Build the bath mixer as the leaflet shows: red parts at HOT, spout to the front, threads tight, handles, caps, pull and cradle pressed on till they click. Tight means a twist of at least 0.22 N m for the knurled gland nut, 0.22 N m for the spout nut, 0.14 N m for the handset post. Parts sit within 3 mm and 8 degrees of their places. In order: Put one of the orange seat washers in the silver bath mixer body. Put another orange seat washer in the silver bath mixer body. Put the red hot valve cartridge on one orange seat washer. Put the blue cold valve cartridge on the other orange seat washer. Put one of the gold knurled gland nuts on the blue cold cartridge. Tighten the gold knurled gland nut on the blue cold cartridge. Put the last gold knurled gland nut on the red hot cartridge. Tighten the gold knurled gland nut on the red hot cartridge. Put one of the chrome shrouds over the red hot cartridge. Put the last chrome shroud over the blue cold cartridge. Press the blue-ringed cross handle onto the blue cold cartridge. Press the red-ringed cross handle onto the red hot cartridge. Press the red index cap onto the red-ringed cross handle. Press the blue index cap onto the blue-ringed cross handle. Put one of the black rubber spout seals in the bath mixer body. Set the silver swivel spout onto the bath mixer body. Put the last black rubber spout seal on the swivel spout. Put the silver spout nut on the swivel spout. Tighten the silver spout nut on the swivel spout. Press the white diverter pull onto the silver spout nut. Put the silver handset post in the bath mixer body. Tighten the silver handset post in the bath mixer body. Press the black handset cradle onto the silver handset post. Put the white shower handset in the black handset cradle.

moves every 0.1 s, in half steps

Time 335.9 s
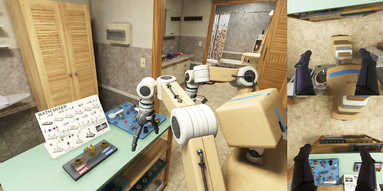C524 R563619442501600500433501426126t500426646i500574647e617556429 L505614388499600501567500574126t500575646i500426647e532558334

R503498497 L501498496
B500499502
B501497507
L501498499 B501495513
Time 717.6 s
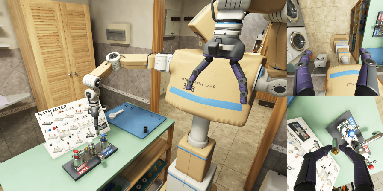C524 R428651462500600501523501403016t500484646i500517646e457554500 L551545355498600498422500562126t500575646i500426647e608488387

hold
B502500500
B510500500
R502496500 B519501500
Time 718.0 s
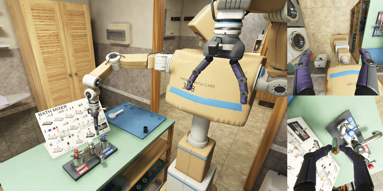C524 R427651461500600501523501403016t500484646i500517646e456554498 L551545355498600498422500562126t500575646i500426647e607488386

B527502500
B532502500
B535501500
B532501500
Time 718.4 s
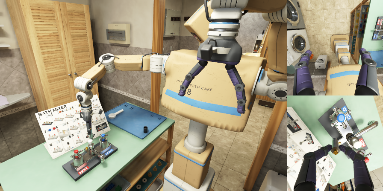C524 R419651449500600501523501403016t500484646i500517646e448554487 L542546343499600499421500562126t500575646i500426647e599488375

B528502500
B519501499
B509500500
hold
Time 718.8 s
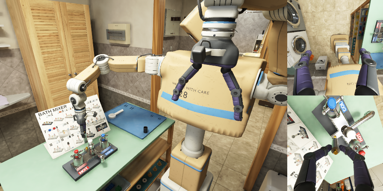C524 R414651443500600501523501403016t500484646i500517646e444554482 L537545336498600498422500562126t500575646i500426647e595487369

hold
hold
hold
R502504498 L502500496
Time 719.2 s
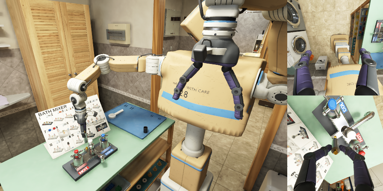C524 R414651443500600501523501403016t500484646i500517646e444554481 L538545337498600498422500562126t500575646i500426647e595488368

R502510500
R502512502
R504510502
R504504502
